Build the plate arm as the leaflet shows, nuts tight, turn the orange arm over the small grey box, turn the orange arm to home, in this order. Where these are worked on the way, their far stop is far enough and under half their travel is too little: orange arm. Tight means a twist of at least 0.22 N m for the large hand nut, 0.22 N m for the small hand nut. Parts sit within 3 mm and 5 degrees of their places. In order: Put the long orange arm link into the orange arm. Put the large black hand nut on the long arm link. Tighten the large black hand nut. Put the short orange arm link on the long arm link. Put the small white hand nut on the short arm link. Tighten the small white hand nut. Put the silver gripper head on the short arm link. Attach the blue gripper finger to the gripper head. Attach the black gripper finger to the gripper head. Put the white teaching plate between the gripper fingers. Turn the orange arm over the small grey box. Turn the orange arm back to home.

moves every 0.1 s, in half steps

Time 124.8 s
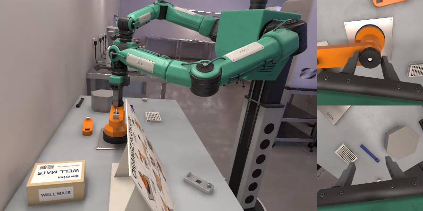C519 R459556554500600500408500539071e503476633 L463584482499600500515500599063e543537434

hold
L503498497
hold
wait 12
L503498500500494500500
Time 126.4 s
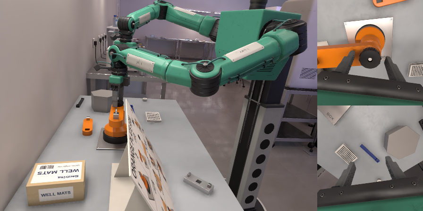C519 R459556554500600500408500539071e503476633 L463584482500600500515500599070e543537434

L503498500500472500500
L504498499500450500500
L503498497500438500500
L501498499500436500500
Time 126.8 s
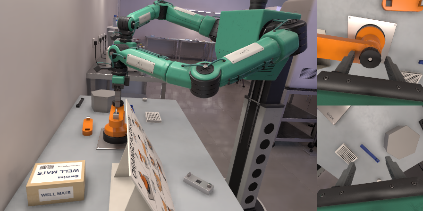C519 R459556554500600500408500539071e503476633 L463584482500600500485500599070e543539435

L503498500500436500500
L503498500500436500500
L504498499501436501500
L504498499500436500500
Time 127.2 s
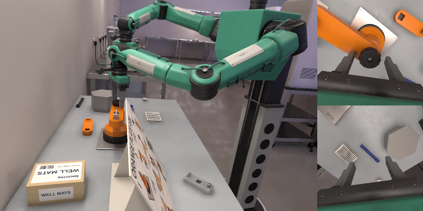C519 R459556554500600499408500539071e503476633 L463584482500600500442500581070e544541437

L504498499500436500500
L501498499500436500500
L501498499500436500500
L501498499500436500500
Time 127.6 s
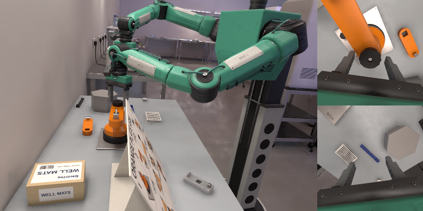C519 R459556554500600500408500539071e503476633 L463584482500600500411500546070e545544439

L504500499500438500500
L504498499500438500500
L504498499500436500500
L503498500500436500500
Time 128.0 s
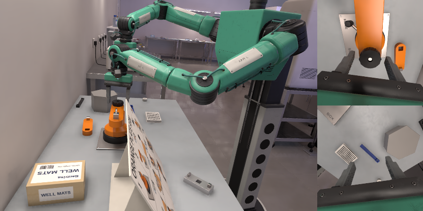C519 R459556554500600500408500539071e503476633 L463584482500600500400500502070e545547441

L504500499500436500500
L503498500500436500500
L501498499500436500500
L501498499500438500500
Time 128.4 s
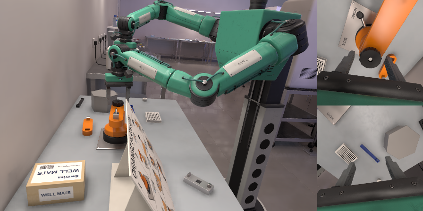C519 R459556554500600500408500539071e503476633 L463584483500600500410500456070e546550444

L503498497501438501500
L504498499501436501500
L504498499501436499500
L503498500501436499500
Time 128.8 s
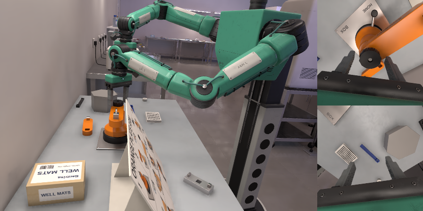C519 R459556554500600500408500539071e503476633 L463584482500600501439501421070e547553448

L503498500500436500500
L503498500500436500500
L504498499500442500500
L503498497500466500500
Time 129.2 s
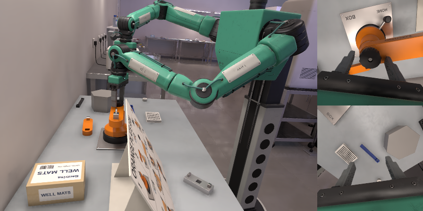C519 R459556554500600500408500539071e503476633 L463584482500600501480501402070e548556451

hold
hold
L503498500500500500500
hold
hold
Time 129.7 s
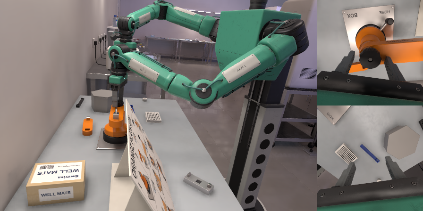C519 R459556554500600500408500539071e503476633 L463585483500600501485501401070e548556452

hold
L504498499500500500495
hold
L503498497500500500495
hold
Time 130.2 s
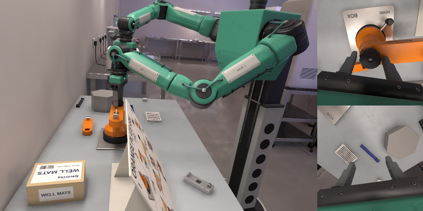C519 R459556554500600500408500539071e503476633 L463585482500600501485501401060e548556452

L501498499500500500495
hold
L503498500500500500495
hold
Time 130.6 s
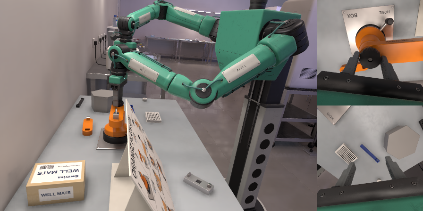C519 R459556554500600500408500539071e503476633 L463585482500600501485501401050e547556452

L504498499501500501495
hold
L503498500500500500495
hold
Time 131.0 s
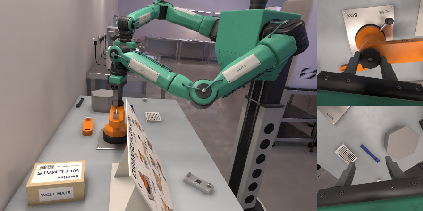C519 R459556554500600500408500539071e503476633 L463585482500600501485501401046e548556452

hold
hold
hold
hold
hold
L504498499
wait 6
L501496499
hold
hold
hold
hold
L503496497500504500500
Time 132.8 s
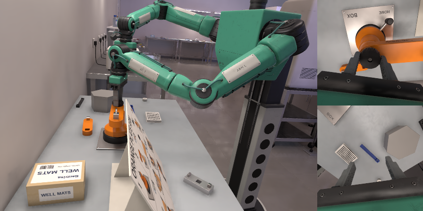C519 R459556554500600500408500539071e503476633 L463585482500600501485501401046e547556452

L503496497500514500500
L503496497500526500500
L501496499499532501500
L501496499499532501500
